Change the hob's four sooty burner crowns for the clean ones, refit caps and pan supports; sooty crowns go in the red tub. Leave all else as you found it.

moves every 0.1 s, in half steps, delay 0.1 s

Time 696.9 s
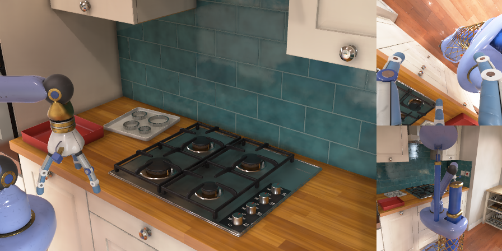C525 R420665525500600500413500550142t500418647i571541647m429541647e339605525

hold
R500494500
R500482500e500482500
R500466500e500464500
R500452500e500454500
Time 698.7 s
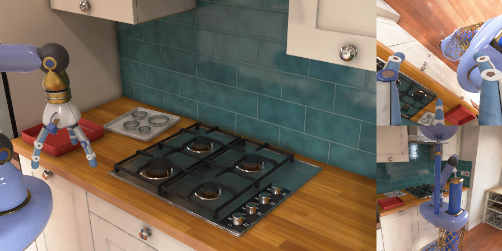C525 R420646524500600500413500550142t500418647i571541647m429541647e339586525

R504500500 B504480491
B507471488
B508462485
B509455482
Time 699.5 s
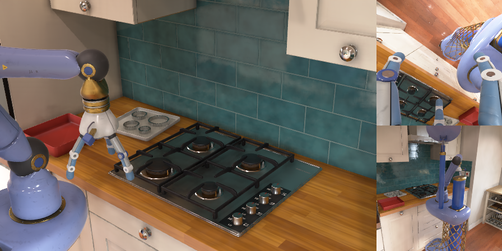C525 R448646507500600500418500558142t500418647i571541647m429541647e365586516

B512441476
B511445478
B510449480
B509456482
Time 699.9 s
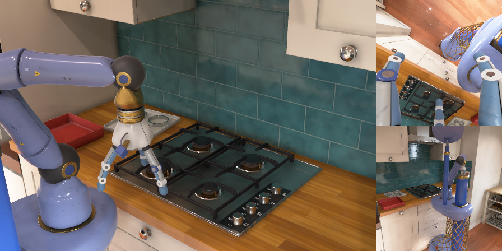C525 R469646492500600500422500563142t500418647i571541647m429541647e386586507

B508461484
B507470488
B505478491
B503489495
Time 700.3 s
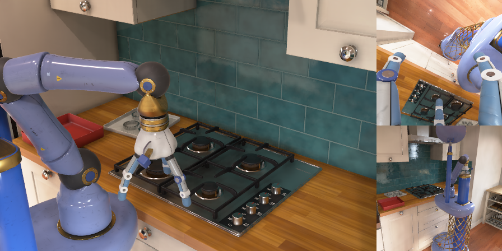C525 R481646482500600500425500566142t500418647i571541647m429541647e400586500

hold
hold
hold
hold
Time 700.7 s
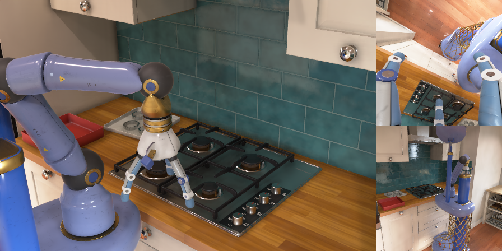C525 R482646482500600500425500567142t500418647i571541647m429541647e403586499

hold
hold
R510510523500504500500t500505500i495497500m505497500
R520520550500508500500t500511500i491495500m509495500
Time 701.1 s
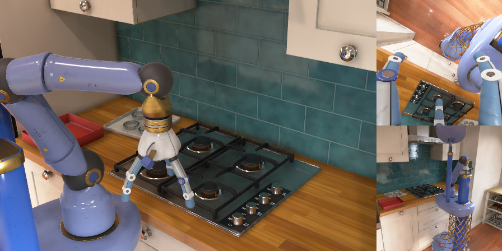C525 R482646482500600500426500567142t500418647i571541647m430541647e403586499

R529528577500512500500t500511500i490494500m510495500
R532534591500516500500t500509499i491495499m509495499
R535538598500516500500t500507500i491495500m509495500
R537538600502516498500t500505500i490495500m509494500
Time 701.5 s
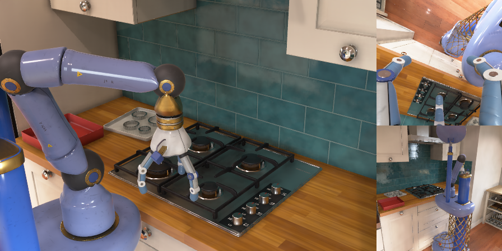C525 R488653499500600499432501574118t500432647i558533647m442534647e407583503

R537536598502516498500t500506500i490494500m510494500
R538536596502516498500t500507500i490494500m510494500
R537538598502518498500t500508500i490494500m510494500
R536536596502518498500t500508500i490494500m510494500
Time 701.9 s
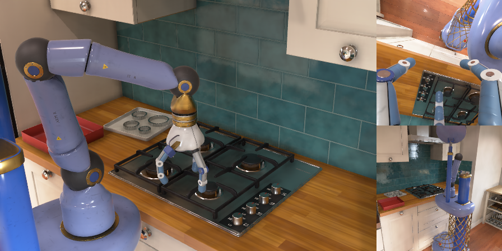C525 R496661519500600499442501581094t500440647i546526647m454526647e416579511

R536534596502516498500t500508500i490494500m510494500
R537536598502516498500t500508500i496498500m505497500
R537536598502516498500t500508500i495497500m505498500
R537534598502516498500t500511500m504498500
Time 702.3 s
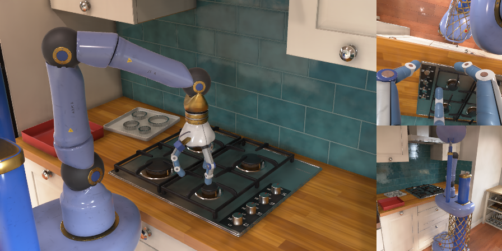C525 R503669540500600499452501588073t500451647i536521647m464521647e428577523

R538536596502516498500t500503500i495497499m505497499
R537538598502516498500t500512498i482490495m518490495
R537538598502516498500t500504500i499500500m500499500
R539538600502518498500t500509498i494497498m506497498
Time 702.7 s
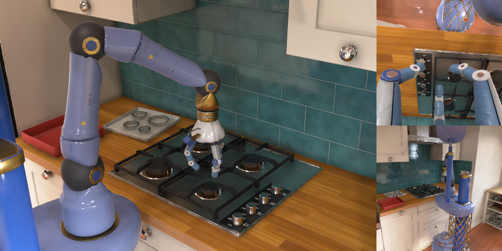C525 R511677560500600499463501593048t500462646i525515645m475515645e439577539

R537538598502516498500t500499501i508505502m492505502
R535538598502516498500
R535536600502516498500
R537534600502516498500
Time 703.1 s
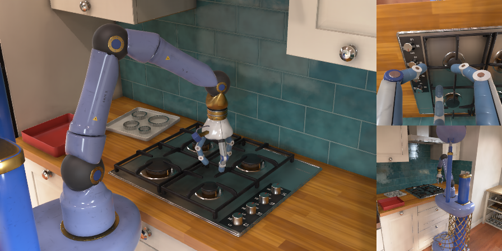C525 R518685581500600499475501597057t500463647i531518646m469518646e450583555

R539534598502516498500i501500500
R540536596502516498500
R538536592502516498500e534556567
R535532583502514498500
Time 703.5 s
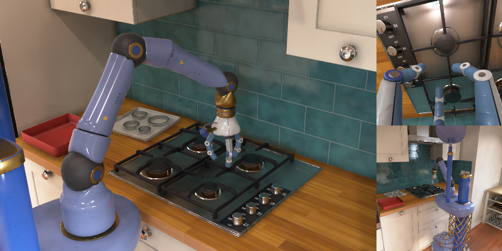C525 R526693602499600498487501599059t500462647i532519647m468519647e458593570

R524522564502510498500
R518514542504506498500
R510506521504504498500
hold
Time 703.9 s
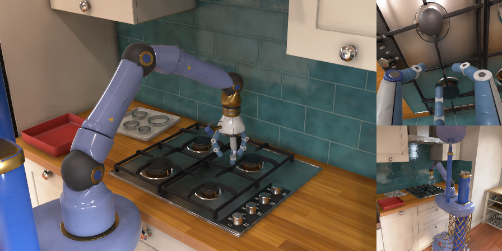C525 R531697614500600499493501600059t500462647i533519647m468519647e464602580

hold
hold
hold
hold
hold
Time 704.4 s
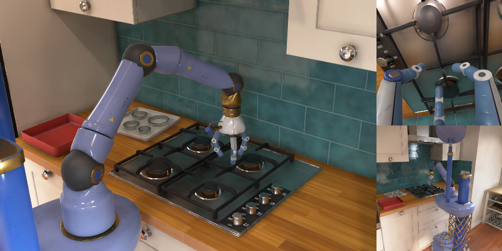C525 R531697614500600500494500600059t500462647i533519647m468519647e464603580

hold
R502498498
hold
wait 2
R500524502
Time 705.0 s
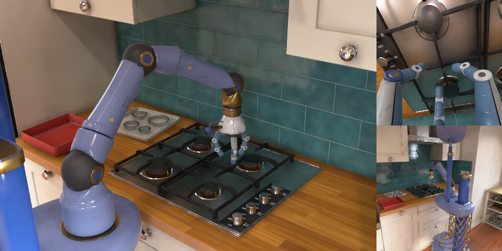C525 R531697614500600500494500600059t500462647i533519647m468519647e464603580

R502548504498500500500
R501558506
R500556504t500503500i498499500m502498500
R498544498t500504499i496498499m504497499
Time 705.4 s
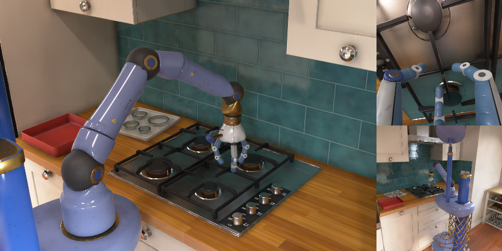C525 R531707615500600499494501600059t500462647i533519647m468519647e466606582

R500530498t500512497i485492496m514491496
R498516500t500502500i498499500m502499500
R500504500t500498501m498502501
Ri506503502
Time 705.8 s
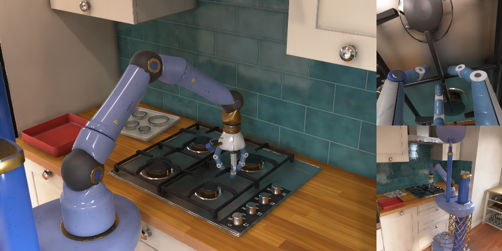C525 R531713615500600499494501600043t500469646i525515645m475514645e468609584

Rt500502501i499499501m501499501
Rt500505500i497498500m503498500
Rt500505500i496498500m504498500
Rt500506500i496497500m504498500
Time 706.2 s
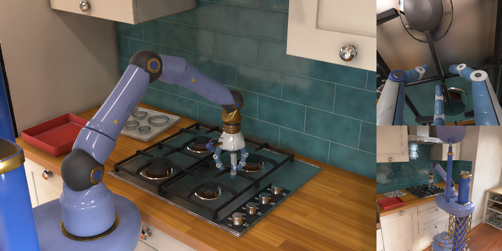C525 R531712615500600499494501600044t500470647i526515647m474515646e468609584

Rt500505500i496498500m504498500
Rt500505500i496498500m504498500
Rt500505500i496498500m504498500
Rt500505500i496498500m504498500
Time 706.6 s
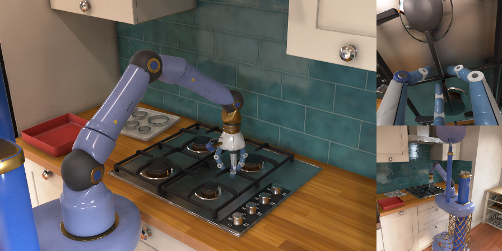C525 R531712615500600499494501600033t500477647i522513647m478513646e468609584

Rt500505500i496497500m504497500
Rt500505500i496497500m504497500
Rt500505500i495498500m504497500
Rt500505500i495498500m504498500
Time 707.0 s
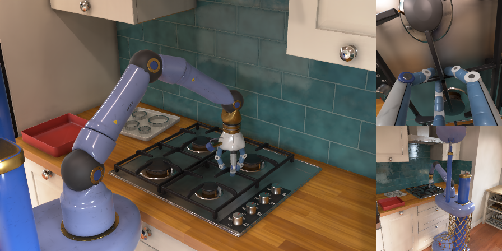C525 R531712615500600499494501600022t500483647i518509647m483510647e468609584

Rt500505500i495498500m504498500
Rt500505500i494497500m505498500
Rt500505500i498500499m501500500
Rt500505500
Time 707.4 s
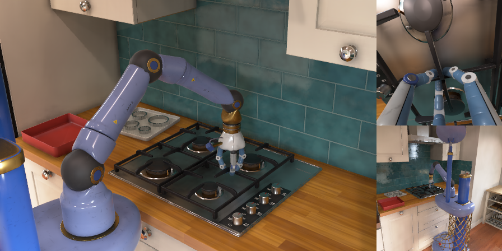C525 R531712615500600499494501600014t500490647i515508648m485508648e468609584

Rt500506500
Rt500510494i483491492m516491492
Rt500518487i471484481m528484481
Rt500518486i471484480m528484480
R500498498502500500500
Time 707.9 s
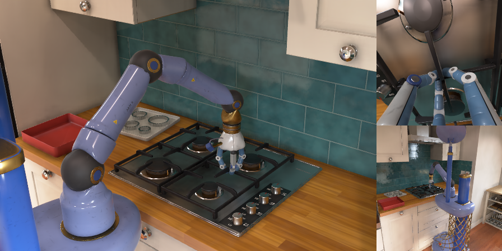C525 R531712615500600499494501600008t500494646i513507647m486507647e468609584

R500494496512500501500m528485480
R501490494520500502500t500521486i469484477m531484477
R501484494524500500500t500523484i466482473m534482473
R501474494526500500500t500524482i465482470m535481470
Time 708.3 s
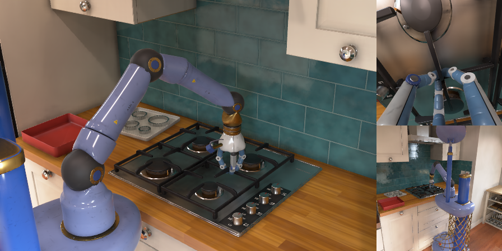C525 R531713615499600506494494600007t500494645i513506646m487507646e469607581

R500458496
R500448498508498501500
R502444500e483482490
R502436498e482484494
